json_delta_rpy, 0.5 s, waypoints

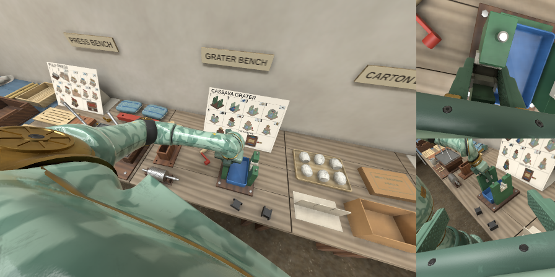R 339 -313 1148, 21 91 -35, 97 -24 -5, 110. L 427 142 871, 25 8 -96, 30 -95 0, 33. Base. Camera 102 41 1454, 52 34 -79, 55 -84 0

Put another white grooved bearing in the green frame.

{"right": {"position": {"x": 0.5, "y": 0.0, "z": -0.2}}, "left": {"position": {"x": 0.3, "y": -0.1, "z": -0.4}, "grip": 0.66}, "base": {"forward": 0.2, "left": 0.1, "turn_left": 0.0}}
